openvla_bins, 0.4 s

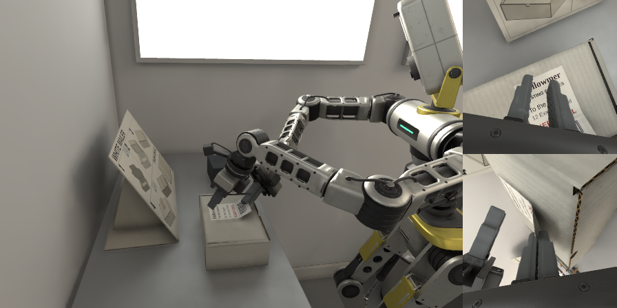R 43 133 858, -58 65 -49, 49 76 42, 0. L -43 127 817, -45 73 52, 43 -34 84, 19. Base. Camera 551, 3 -92 -39

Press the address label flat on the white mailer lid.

127 128 128 128 129 126 0 127 144 142 128 128 128 45 128 128 128
